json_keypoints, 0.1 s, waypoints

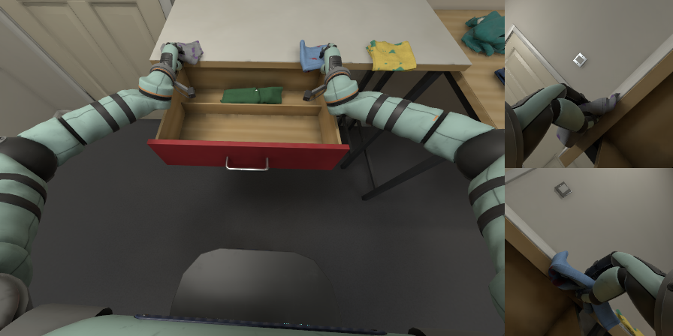R 764 -186 858, 77 1 -63, 63 0 77, 18, tips 13 23 105, 18 53 106, 4 55 106. L 758 265 860, 76 1 -65, -65 -1 -76, 2, tips 13 -34 103, 18 -49 105, 4 -50 105. Base. Head 3 50. Camera 193 4 1243, 43 3 -90, 5 -100 -1
{"right": {"points": [671.1, -186.5, 934.7, 751.8, -185.6, 843.8, 775.9, -185.5, 873.2], "thumb": [12.8, 23.4, 104.6], "index": [17.7, 53.1, 105.7], "middle": [3.5, 55.0, 105.7]}, "left": {"points": [666.1, 264.0, 937.8, 750.3, 264.5, 851.6, 764.9, 264.8, 868.7], "thumb": [13.5, -34.3, 102.7], "index": [17.7, -49.1, 105.0], "middle": [3.8, -49.7, 104.9]}, "base": [0.0, 0.0, 0.000], "head": [0.051, 0.872]}

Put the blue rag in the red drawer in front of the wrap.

{"right": {"points": [671.1, -186.8, 934.7, 754.5, -186.0, 847.2, 773.0, -185.9, 869.8], "thumb": [12.7, 28.3, 104.5], "index": [17.7, 47.0, 105.7], "middle": [3.5, 49.0, 105.7]}, "left": {"points": [667.3, 263.8, 939.0, 750.9, 264.4, 852.4, 764.1, 264.6, 867.5], "thumb": [14.4, -45.2, 98.5], "index": [17.1, -40.2, 101.8], "middle": [3.3, -45.5, 102.9]}, "base": [0.2, 0.0, 0.000], "head": [0.047, 0.872]}
